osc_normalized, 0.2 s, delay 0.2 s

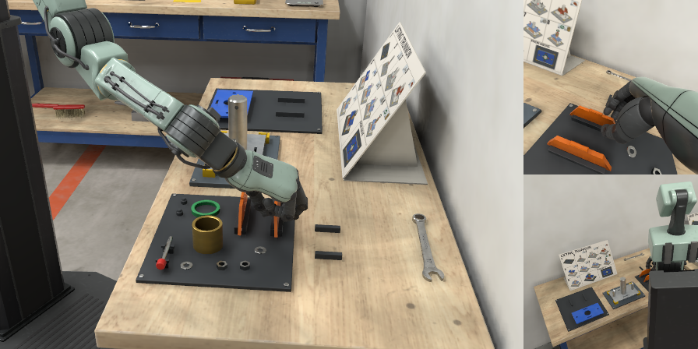R 764 -12 908, -11 35 -93, 91 42 5, 19, tips 19 37 149, 31 75 150, 8 75 150, -13 48 80. Base. Camera 1238 -874 1512, -45 76 -47, 86 51 1

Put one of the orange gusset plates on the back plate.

[0.000, 0.000, 0.000, 0.000, 0.000, 0.000, 0.94, 0.001, 0.019, 0.000, 0.000, -0.022, 0.001, 0.000, -0.018, 0.000, 0.000, 0.000, 0.000, 0.000, 0.000, 0.000]
